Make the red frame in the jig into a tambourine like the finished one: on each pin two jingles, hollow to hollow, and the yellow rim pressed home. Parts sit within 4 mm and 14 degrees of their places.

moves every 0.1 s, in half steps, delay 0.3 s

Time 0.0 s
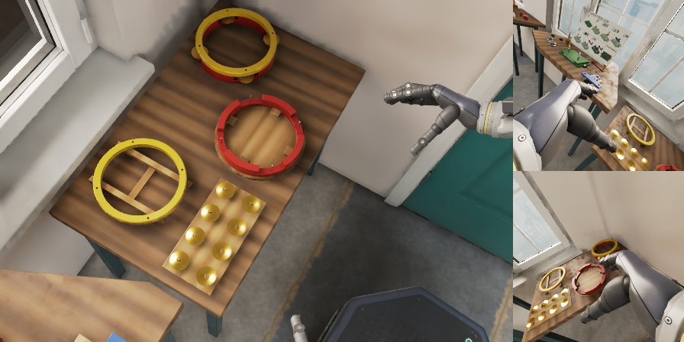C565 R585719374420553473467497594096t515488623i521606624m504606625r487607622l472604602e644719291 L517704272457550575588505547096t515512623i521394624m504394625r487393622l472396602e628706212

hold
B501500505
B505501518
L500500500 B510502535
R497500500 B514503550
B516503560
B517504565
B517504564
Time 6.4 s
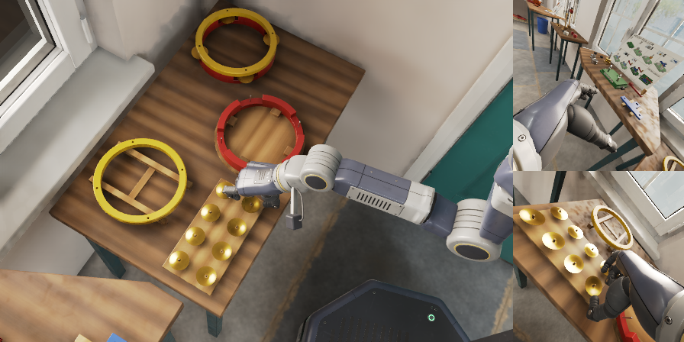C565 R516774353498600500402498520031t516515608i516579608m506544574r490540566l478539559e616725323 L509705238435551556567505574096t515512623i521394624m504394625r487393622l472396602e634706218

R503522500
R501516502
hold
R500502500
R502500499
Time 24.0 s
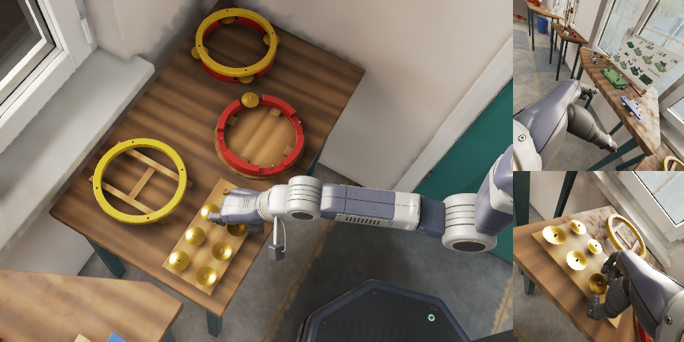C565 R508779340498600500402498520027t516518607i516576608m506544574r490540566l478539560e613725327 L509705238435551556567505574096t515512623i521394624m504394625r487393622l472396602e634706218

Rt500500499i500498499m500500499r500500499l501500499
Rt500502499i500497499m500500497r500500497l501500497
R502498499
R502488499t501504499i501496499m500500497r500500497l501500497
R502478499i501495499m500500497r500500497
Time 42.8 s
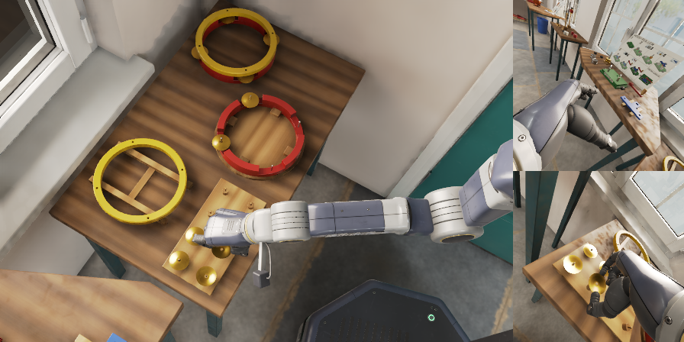C565 R501772327498600500402498520022t517521606i517572608m506544568r491540561l479539555e606725330 L509705238435551556567505574096t515512623i521394624m504394625r487393622l472396602e634706218

R553496594499534498500
R554500595502536499500i501495498m500501499r500501499l500501499
R554500595502538499500
R553498596502538499500
R550502590500536500500
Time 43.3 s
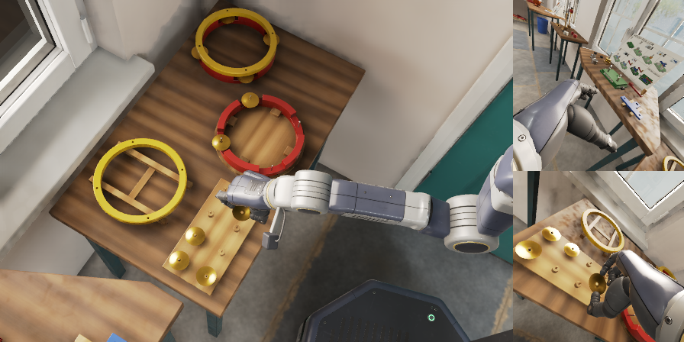C565 R513767347498600500411498547022t517521607i517572608m506544565r490541558l479540553e613725326 L509705238435550556567505574096t515512623i521394624m504394625r487393622l472396602e634706218

R546506581500536500500
R535512562502530499500
R521516535502524499500
R511514517503516500500
hold
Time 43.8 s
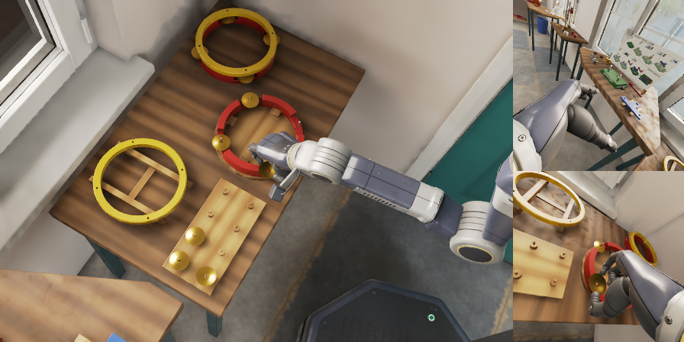C565 R526768371499600501432499574022t517521607i517572608m506545564r490541558l478541552e617725322 L509705238435551556567505574096t515512623i521394624m504394625r487393622l472396602e634706218

hold
hold
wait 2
R499500498
hold
hold
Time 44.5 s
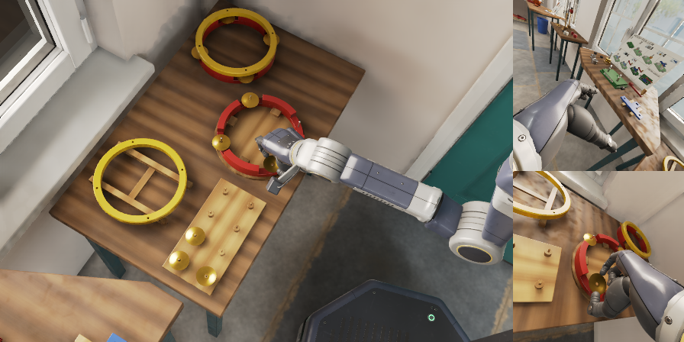C565 R528770374499600502439498580022t517521607i517572608m506545564r490541558l478541552e617725322 L509705238435551556567505574096t515512623i521394624m504394625r487393622l472396602e634706218

R502498499
hold
hold
R503502500
R503504500
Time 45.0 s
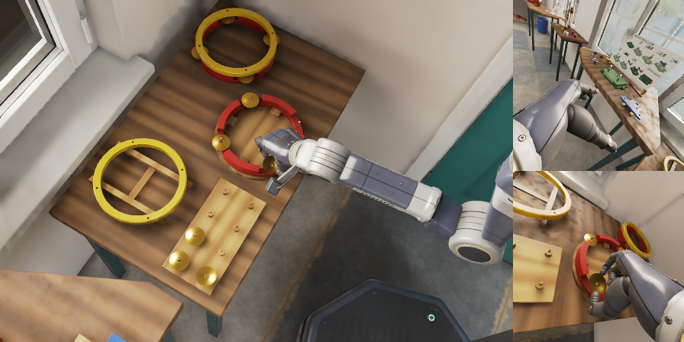C565 R528770374499600502439498580022t517521607i517572608m506545564r490541558l478541552e617725322 L509705238435551556567505574096t515512623i521394624m504394625r487393622l472396602e634706218

R503506500
R502508499
R502512499
R502516499
R502520499
R500520500
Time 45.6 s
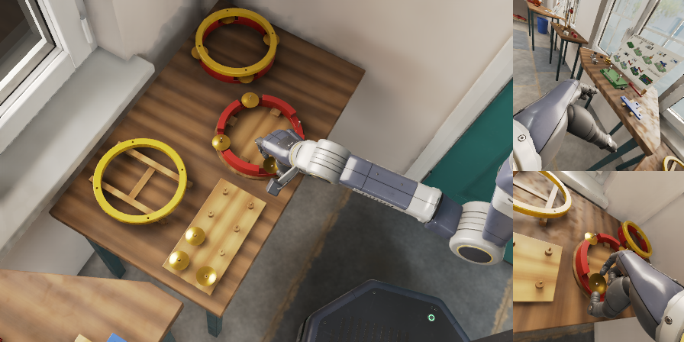C565 R528772374499600502439498580022t517521607i517572608m506545564r490541558l478541552e617725322 L509705238435551556567505574096t515512623i521394624m504394625r487393622l472396602e634706218

R500516500
R500510500
hold
hold
hold
